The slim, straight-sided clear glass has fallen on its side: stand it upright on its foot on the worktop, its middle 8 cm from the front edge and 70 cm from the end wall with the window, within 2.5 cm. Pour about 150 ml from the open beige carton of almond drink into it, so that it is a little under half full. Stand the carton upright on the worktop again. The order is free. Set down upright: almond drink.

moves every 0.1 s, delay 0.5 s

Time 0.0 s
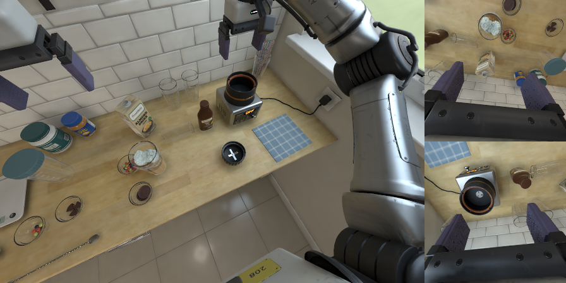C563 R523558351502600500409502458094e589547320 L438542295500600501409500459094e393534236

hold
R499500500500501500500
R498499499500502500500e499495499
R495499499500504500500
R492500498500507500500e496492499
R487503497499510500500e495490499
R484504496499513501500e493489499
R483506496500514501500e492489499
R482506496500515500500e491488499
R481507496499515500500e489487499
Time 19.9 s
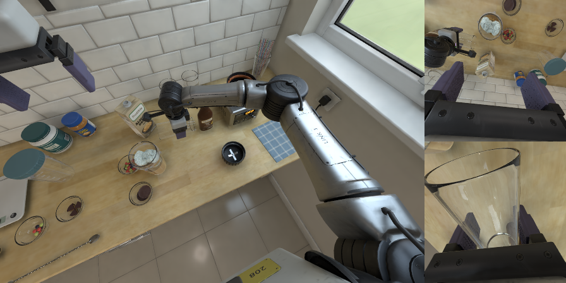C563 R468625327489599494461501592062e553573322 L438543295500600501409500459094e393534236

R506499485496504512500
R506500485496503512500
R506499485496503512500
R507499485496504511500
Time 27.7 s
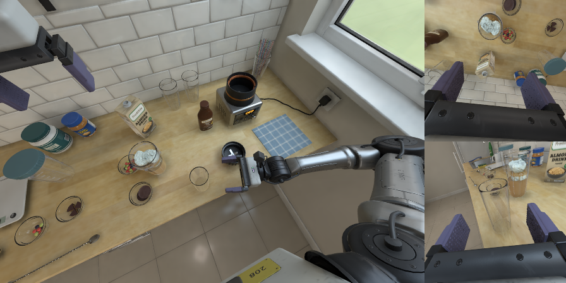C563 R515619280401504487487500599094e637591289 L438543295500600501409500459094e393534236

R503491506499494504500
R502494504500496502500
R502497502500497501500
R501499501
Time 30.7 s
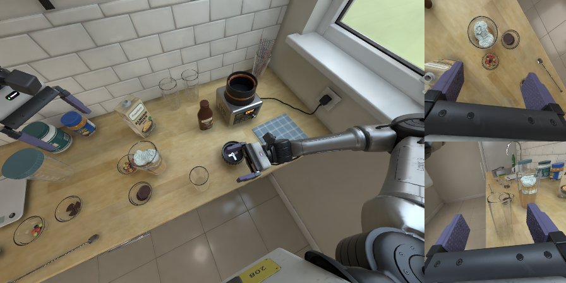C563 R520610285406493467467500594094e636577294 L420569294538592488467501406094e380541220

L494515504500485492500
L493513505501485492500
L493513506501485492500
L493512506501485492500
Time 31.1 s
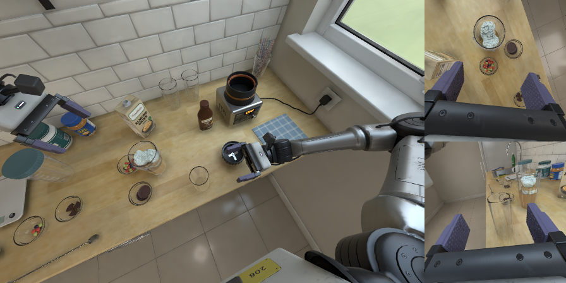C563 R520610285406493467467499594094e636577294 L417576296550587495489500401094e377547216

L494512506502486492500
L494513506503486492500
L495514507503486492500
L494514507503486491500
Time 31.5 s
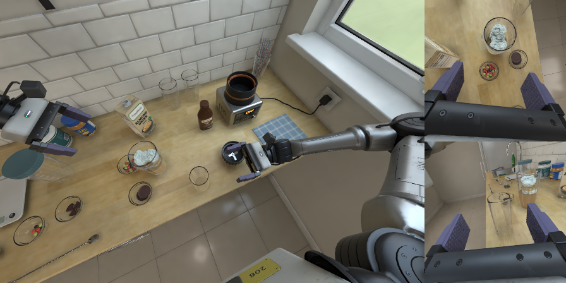C563 R520610285406493467467499594094e636577294 L414582298560580508512500401094e375552211

L494514507504486491500
L493515508505485492500
L493515509505486492500
L494516509505487492500
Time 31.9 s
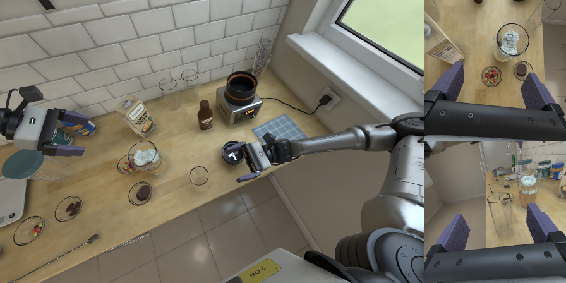C563 R520610285406493467467499594094e636577294 L410588301566572524534500406094e372558206

L495518509506486492500
L495519510507486492500
L495520511508487492500
L496521514509488492500
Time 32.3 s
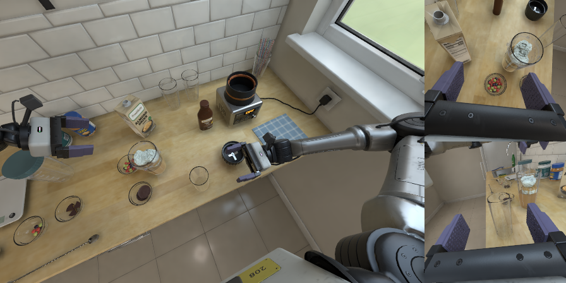C563 R520610285406493467467499594094e636577294 L407594304567561542553500415094e371564201

L498522517509488493500
L502527520509488493500
L507530522510488493500
L509530523510489493500
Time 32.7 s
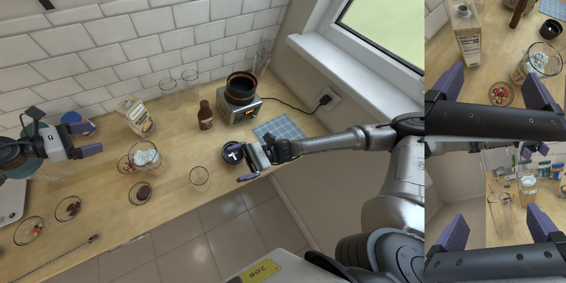C563 R520611285406493467467499594094e636577294 L405602308563548561569500428094e370572198

L509527522509490494500
L508522519507492496500
L507517514506494497500
L504513509504495498500
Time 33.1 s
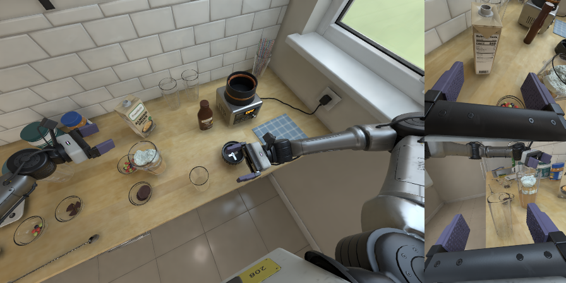C563 R520610285406493467467499594094e636577294 L404613315555532577581501441094e373585200

L503509505502497498500
hold
L500501501
hold
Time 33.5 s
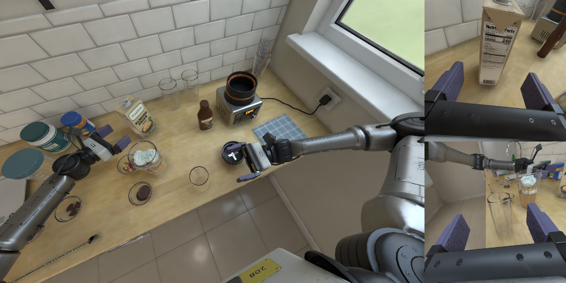C563 R520610285406493467467499594094e636577294 L408624324546518587588501453094e379602204

hold
L501500502
L503500505
L505502510
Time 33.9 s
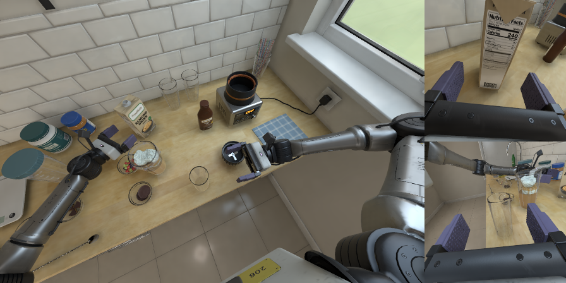C563 R520610285406493467467499594094e636577294 L409627326543515589590500456094e381606204

L507504515
L510505519
L511505521
L511505522
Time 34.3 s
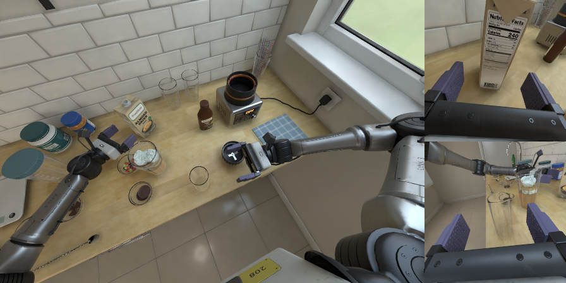C563 R520610285406493467467499594094e636577294 L409627327543515589590500456094e382606205

L511504522
L509503520
L507502517
L505501512
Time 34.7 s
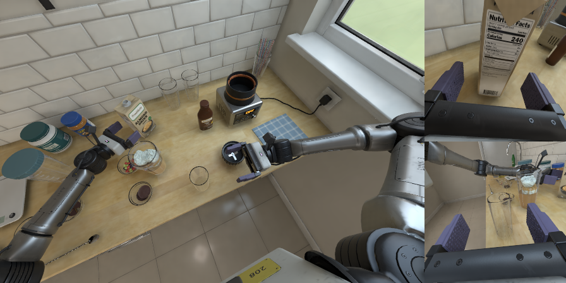C563 R520610285406493467467499594094e636577294 L412629333544515589590500456094e385608213

L504501508
hold
hold
L500500500500500500460
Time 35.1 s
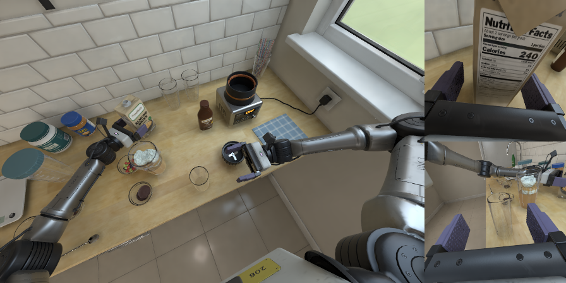C563 R520610285406493467467499594094e636577294 L417630343544515589590500456094e390610222

L500500500500500500460
L500500500500500500460
hold
L500500500500500500460
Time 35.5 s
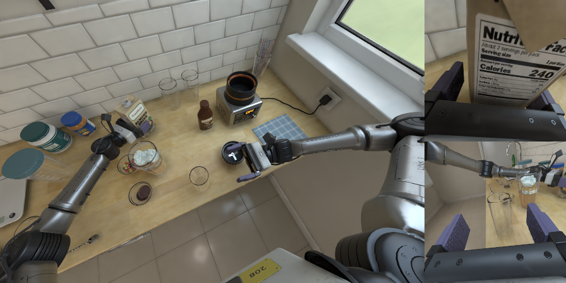C563 R520610285406493467467499594094e636577294 L418631346543515589590500456094e392610224

L500500500500500500460
L500500500500500500460
L500500500500500500460
L500500500500500500490
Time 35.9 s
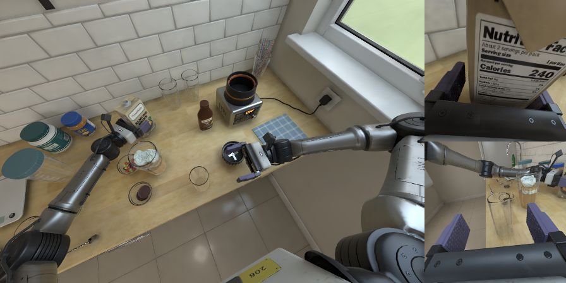C563 R520610285406493467467499594094e636577294 L418631346543515589590500456081e392610224

L500500500500500500490
L500500500500500500490
hold
hold
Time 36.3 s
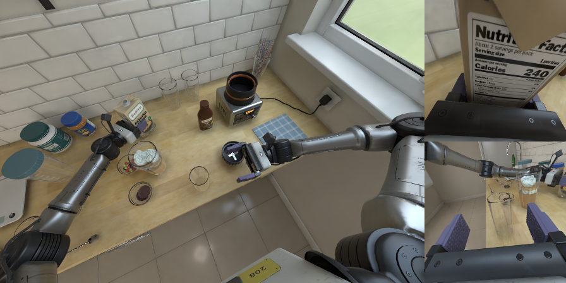C563 R520610285406493467467499594094e636577294 L418631346544515589590500456059e392610224

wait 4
L500498500
L501496500
L501494500
L500491501
L499490501
L499490500
L500493500
L500495500
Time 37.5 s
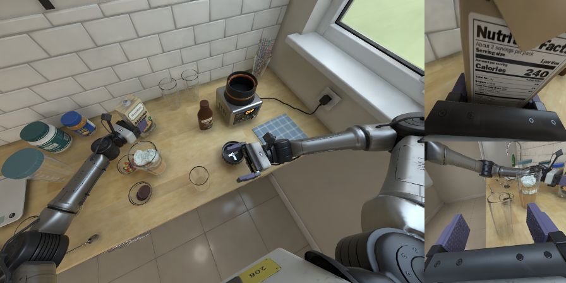C563 R520610285406493467467500594094e636577294 L418630345543515589590500456060e391609224

L500497501
L500498501
hold
hold
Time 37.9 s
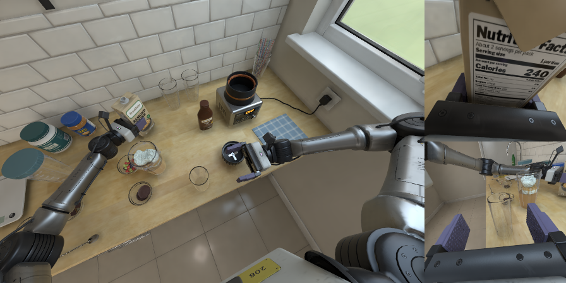C563 R520610285406493467467500594094e636577294 L418627345543515589590500456060e390606224

L500496500
L500493500
L499488499
L499483498
L500476496
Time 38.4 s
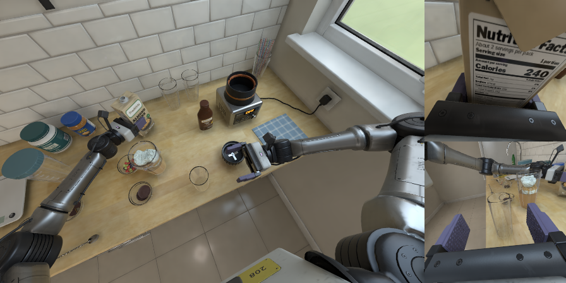C563 R520610285406493467467500594094e636577294 L418626346544515589590500456060e390606224

L502472495501501500500
L503468494501502500500
L504465492500502500500
L504464490500502500500
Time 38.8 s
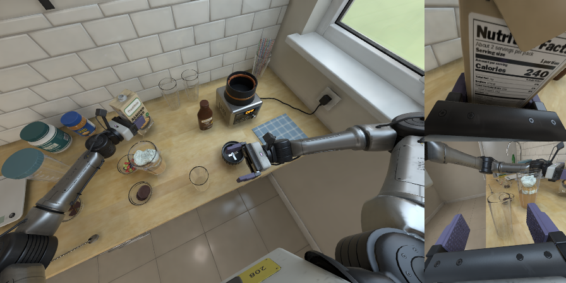C563 R520610285406493467467500594094e636577294 L418622345543515589590500456060e387603224

L505466489500503500500
L507467487501504500500
L508467486501505500500
L508469484500505500500e492471492
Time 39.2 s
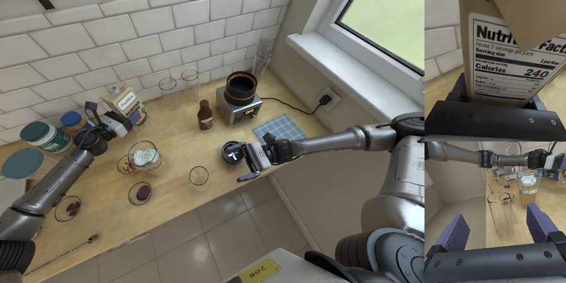C563 R520610285406493467467500594094e636577294 L420608342545515588589500454060e382592222

L509471482500506500500
L513475478501507500500
L516481474500508500500
L518485472500509500500
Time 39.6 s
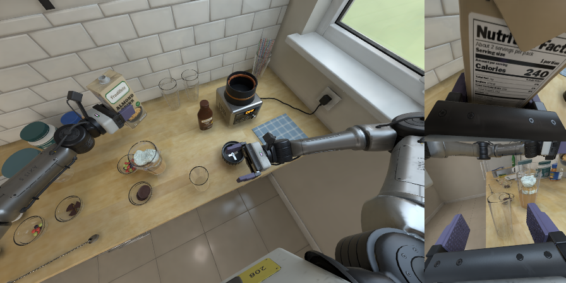C563 R520611285406493467467500594094e636577294 L423594336550514585586500449060e377580219

L519488471500509500500
L520490470500509500500
L522492469500510500500
L521494469500510500500
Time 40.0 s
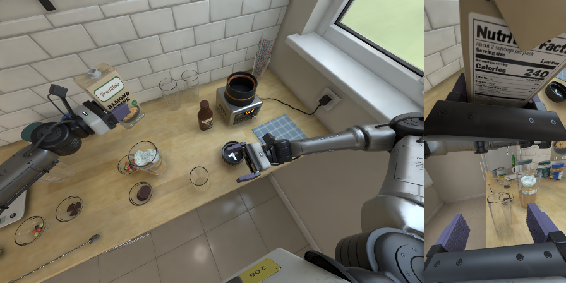C563 R520611285406493467467500594094e636578294 L428584327558515580581500441060e374571213

L519496470499509501500
L519498469499509502500
L519499468498509503500
L518501468498508503500
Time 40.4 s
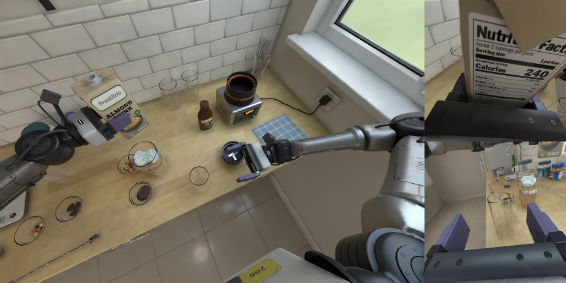C563 R520611285406493467467499594094e636577294 L437580314569515571572500430060e372568206

L516501470498508504500e498485488
L516502470497508505500
L517503471496507505500
L517505470496506506500
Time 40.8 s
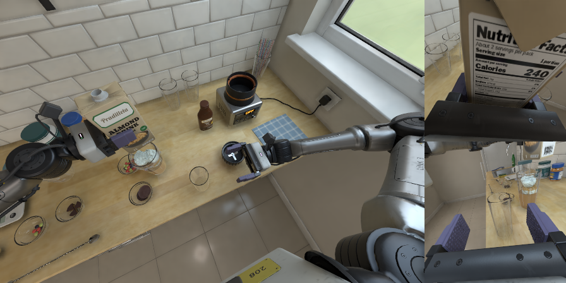C563 R520611285406493467467499594094e636577294 L446580300577519561562500421060e371566201

L516506471496506507500
L514506474495506508500
L511507479495506509500
L509509483495505510500
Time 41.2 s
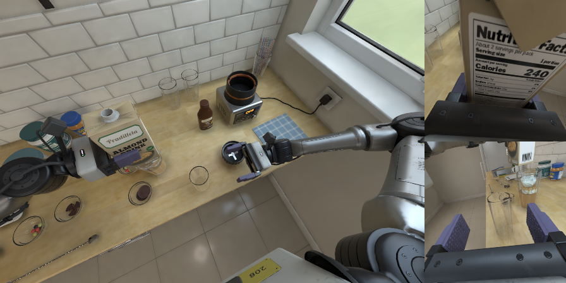C563 R520610285406493467467500594094e636577294 L454580287582527551553501415060e370558196

L508513485495503511500
L507515487495502511500
L506516488495502510500
L504517490495501510500
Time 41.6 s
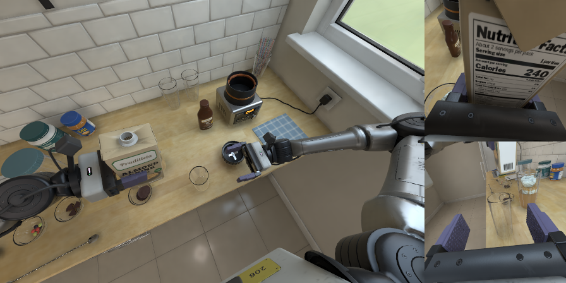C563 R520610285406493467467499594094e636577294 L460583276582540541545500411060e371549195

L504517492496501511500
L502517494496500511500e521462522
L501517496495500511500
L499515498495500511500
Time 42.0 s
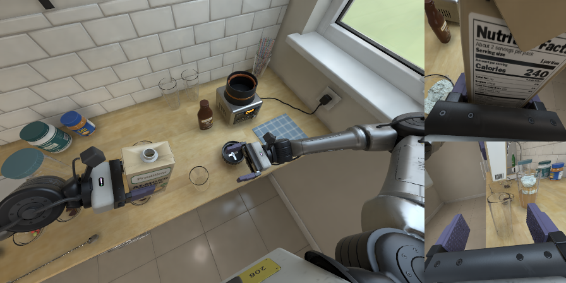C563 R520610285406493467467499594094e636577294 L464590270575556534541500409060e374538199

L498514499495500511500
L499513499495500511500e527475521
L500512499495500511500e524482521
L501512500496500511500e522487520
